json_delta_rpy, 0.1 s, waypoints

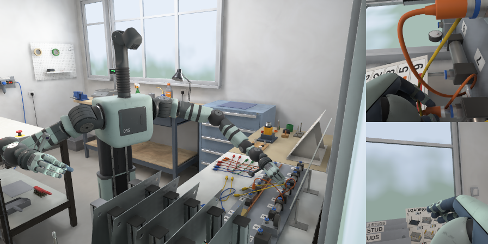R 446 -390 322, 56 72 -41, 81 -37 45, 81, tips 13 -10 103, 18 89 104, 3 90 105, -11 90 102. L 689 404 85, 75 19 -64, -53 75 -39, 0, tips 8 -32 103, 14 -52 105, 6 -37 53, -9 -36 47. Base. Camera 1183 -559 632, -75 61 -25, 64 77 -1

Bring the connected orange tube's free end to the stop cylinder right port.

{"right": {"position": {"x": 0.9, "y": 0.1, "z": -0.5}}, "left": {"position": {"x": -2.1, "y": -0.3, "z": -5.2}, "rotation": {"roll": -0.8, "pitch": 0.1, "yaw": 0.0}, "thumb": {"thumb_x": 7.1, "thumb_y": -24.9, "thumb_z": -12.6}, "index": {"index_x": 4.3, "index_y": 26.0, "index_z": -13.0}, "middle": {"middle_x": 0.0, "middle_y": -0.2, "middle_z": 0.8}, "ring": {"ring_x": 0.0, "ring_y": 0.0, "ring_z": -0.1}}, "base": {"forward": -0.3, "left": -0.2, "turn_left": 0.0}}
